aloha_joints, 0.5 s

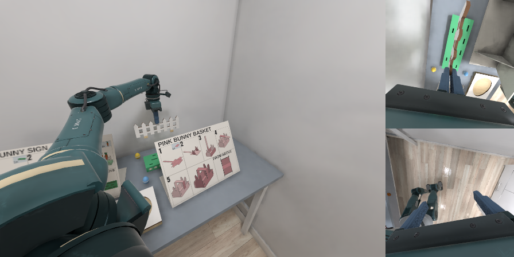R joints 26 127 -4 117 131 -95 19, 274 -395 418, 0 0 -100, 0 -100 0, 110. L joints 113 70 -112 52 -84 95 -41, 443 628 271, -1 0 -100, -37 -93 0, 5. Torso joints 436. Base. Head 41 30. Camera 97 60 589, 65 57 -50, 66 -75 0
[1.969, 1.215, -1.948, 0.907, -1.464, 1.661, -0.712, 0.04, 0.446, 2.217, -0.074, 2.044, 2.289, -1.659, 0.332, 1.00, 0.436, 0.000, 0.000, 0.000, 0.722, 0.521]

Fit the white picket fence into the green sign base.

[1.688, 1.136, -1.961, 0.803, -1.335, 1.406, -0.745, 0.00, 0.447, 2.216, -0.075, 2.045, 2.288, -1.659, 0.332, 1.00, 0.436, 0.000, 0.000, 0.000, 0.719, 0.521]
